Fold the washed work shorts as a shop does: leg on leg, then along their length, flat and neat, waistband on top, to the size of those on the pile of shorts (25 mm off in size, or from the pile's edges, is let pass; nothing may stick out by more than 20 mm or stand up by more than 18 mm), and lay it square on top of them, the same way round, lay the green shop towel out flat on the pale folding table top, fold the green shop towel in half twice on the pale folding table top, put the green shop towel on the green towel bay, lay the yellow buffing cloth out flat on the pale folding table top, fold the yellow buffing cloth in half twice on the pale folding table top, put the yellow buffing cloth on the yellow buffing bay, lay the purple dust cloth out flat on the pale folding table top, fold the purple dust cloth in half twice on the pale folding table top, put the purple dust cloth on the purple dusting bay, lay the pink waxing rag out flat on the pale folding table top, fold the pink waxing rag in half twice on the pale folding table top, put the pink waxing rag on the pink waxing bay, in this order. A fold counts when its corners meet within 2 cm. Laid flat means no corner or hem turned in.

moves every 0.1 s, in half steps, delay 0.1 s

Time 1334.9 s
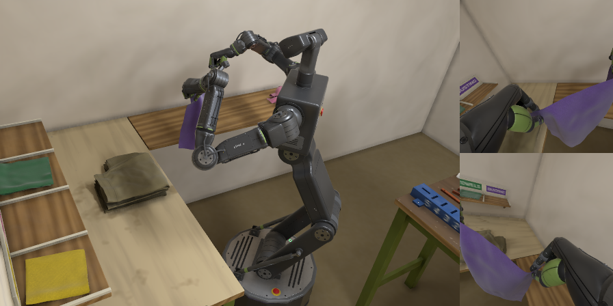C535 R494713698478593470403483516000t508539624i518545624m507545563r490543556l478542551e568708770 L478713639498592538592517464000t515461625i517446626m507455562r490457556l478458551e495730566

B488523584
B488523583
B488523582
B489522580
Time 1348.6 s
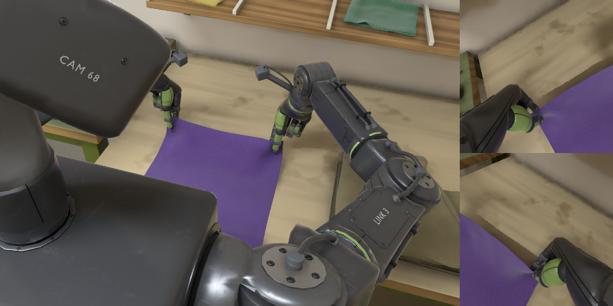C543 R532660430470591472518534592000t507540624i518545623m507545563r490543556l478542551e565611347 L470661449509591460463466414000t514461625i517446626m507455562r490457556l478458551e402622395

R500504508498500500500 L500502508498500500500
R503508518 L501506516
R505512522498500500500 L501510522498498502500
R505516524496500500500 L501512524496498502500
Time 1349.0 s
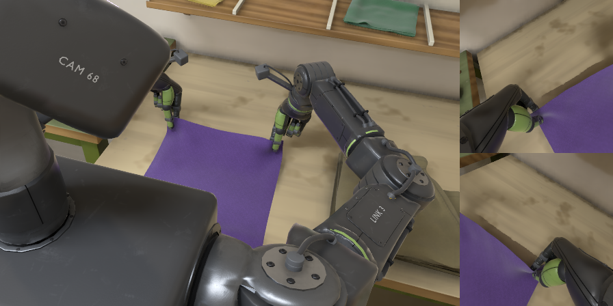C543 R532661432470591471518535592000t507540624i518545623m507545563r490543556l478542551e563611349 L471662451509591459463465414000t514461625i517446626m507455562r490457556l478458551e404621395

R503516522496498500500 L503514522
R505516522496498500500 L505516520496500502500
R507514522496500500500 L505516518496500502500
R505512516 L505512514
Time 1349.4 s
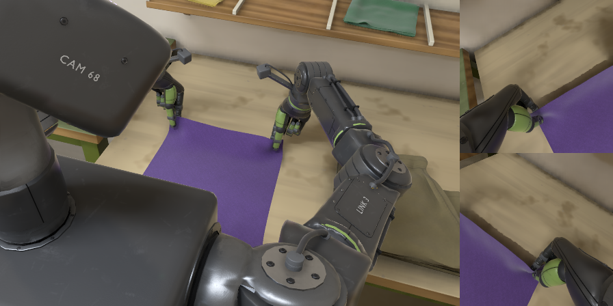C543 R533665437470590467517539591000t507540624i518545623m507545563r490543556l478542551e556611354 L471665456508589456464461415000t514461625i517446626m507455562r490457556l478458551e411618396

R502508508498500500500 L502506510498500500500
L502502504
hold
R500498496
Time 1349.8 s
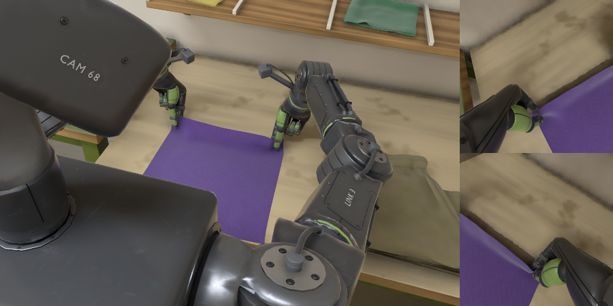C543 R534668440469589466517541590000t507540624i518545623m507545563r490543556l478542551e550610358 L472667459507588454464459416000t514461625i517446626m507455562r490457556l478458551e417615397

hold
hold
hold
B506500500
B512500500
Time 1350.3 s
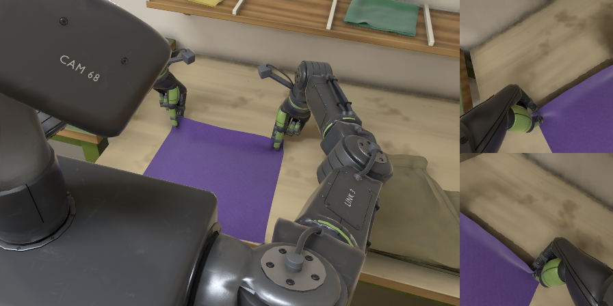C543 R534668440469589466517541590000t507540624i518545623m507545563r490543556l478542551e551610358 L472668459507589454464460416000t514461625i517446626m507455562r490457556l478458551e417616397

B514500500
hold
hold
hold
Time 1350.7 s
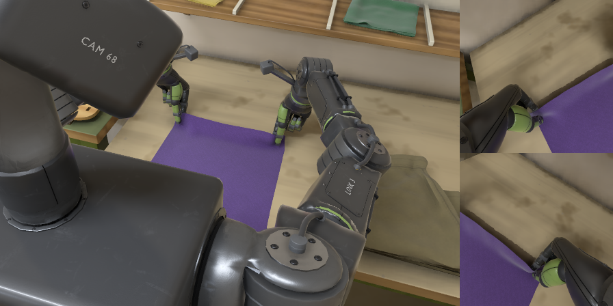C543 R536669445469588465517541590000t507540624i518545623m507545563r490543556l478542551e552610362 L474668464507588454464459416000t514461625i517446626m507455562r490457556l478458551e418616401

hold
hold
hold
hold
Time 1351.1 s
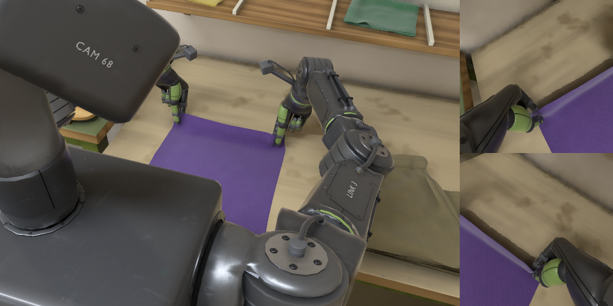C543 R535667443469589466517540590000t507540624i518545623m507545563r490543556l478542551e552610362 L473667462507589454464460416000t514461625i517446626m507455562r490457556l478458551e418616401

hold
hold
hold
hold
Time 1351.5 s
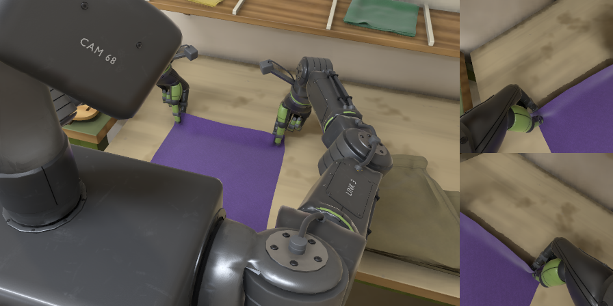C543 R535668444469589466517541590000t507540624i518545623m507545563r490543556l478542551e552610362 L474668463507589454464460416000t514461625i517446626m507455562r490457556l478458551e418616401

hold
hold
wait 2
R500494500t509510498i501494498r500500501 L500492498t502488496i501512496m500500501r500500501l500500501
R502490502t508502499i499504500m500499504r500498502l500500502 L500490500t502497498i500503498m500501505r500501502l501502502
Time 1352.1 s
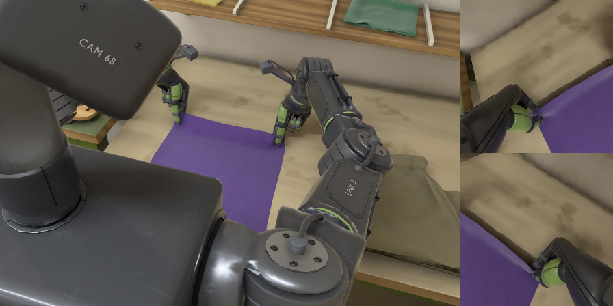C543 R535668444469589466517541590000t507540624i518545623m507545563r490543556l478542551e552610362 L474668463507589454464460416000t514461625i517446626m507455562r490457556l478458551e418616401

Rt508492501i498516502m500499506r500498506l501497505 L500492498t502507499i499491500m500501509r500502505l501502504
R500496498t508487501i497521502m500498508l501498507 Lt501510499i498486500m500499508r500502508l501502507
Rt507488500i497520501m500499507 Lt500511499i498484499m500500506
R500496498t502493500i499509500m500500505r500500502l500500504 Lt500506500i499492499m500501504r500500504
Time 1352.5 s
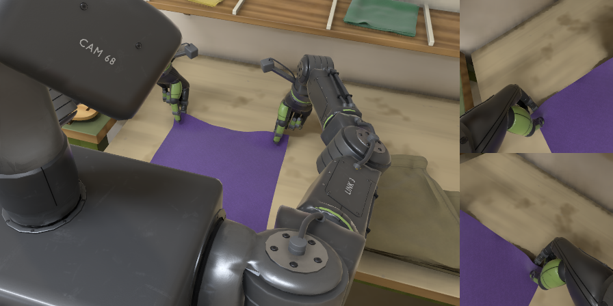C543 R536667445469589466517541590007t515531625i516562625m507543570r490540562l479539557e551609363 L474667463507589454464460416007t515469624i515438626m507455571r490460563l479461557e418615401

Rt500498500i500502500r500500502 Lr500500502l500500502
Rr500500502
Rr500500502
Rr500500502 L500496498
hold
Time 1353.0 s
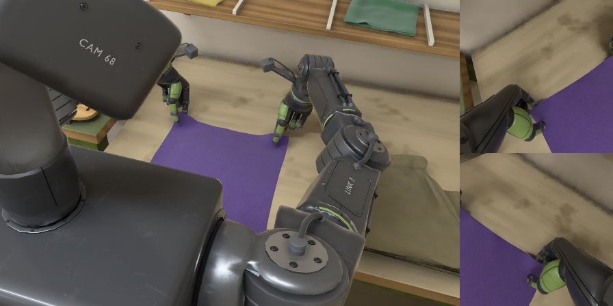C543 R536667445469589466517541590013t515527624i515567625m507543574r490540565l479539560e551609363 L474667463507589454464460416013t515473624i515433625m507457575r490460566l479461559e418615401

R500496496
hold
hold
hold
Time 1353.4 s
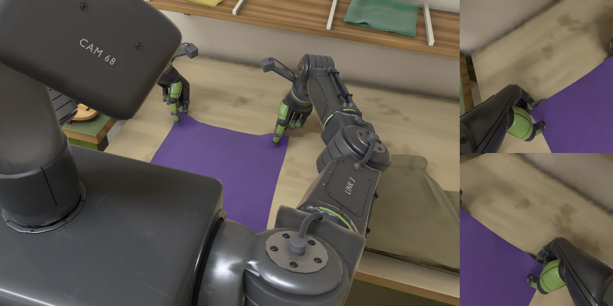C543 R536667445469589466517541590013t515527624i515567625m507543574r490540566l479539560e551609363 L474666463507589454464460416013t515473624i515433625m507457575r490460566l479461559e419615401

R504498502504502500500 L498498502504498500500
R508500506508502500500 L498500510508498498500
R510500510512500497500 L499500518512500495500
R511498515516500497500 L499498522514500495500
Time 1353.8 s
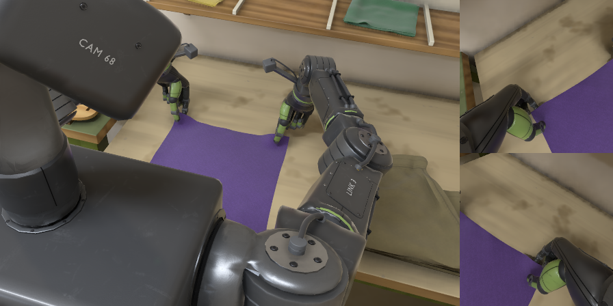C543 R537667446469590469518537591013t515527624i515567625m507543574r490540566l479539560e552609362 L474667465508590458464463414013t515473624i515433625m507457575r490460566l479461559e418615401

R515492519520500497500 L497494524518500493500
R519488519522500495500 L495492526520500491500
R517484515522500495500 L493486520520500491500
R512480509520500497500 L491476514520500493500
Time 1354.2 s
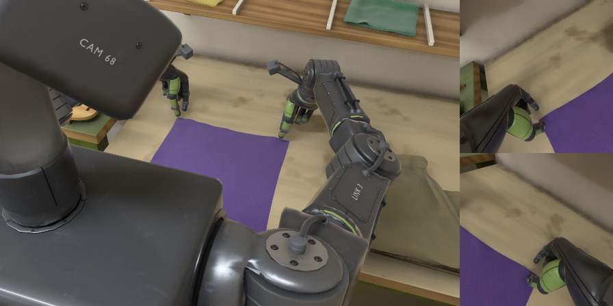C543 R541665452473595485519521596013t515527624i515567625m507543574r490540566l479539560e556611359 L473666472514595471462478410013t515473624i515433625m507457575r490460566l479461559e414617401

R510474504516500497500 L490472506516498493500
R506470498512500497500 L494470502512498493500
R504468498510500500500 L496468500510500496500
R502468498510500500500 L496468500508500498500
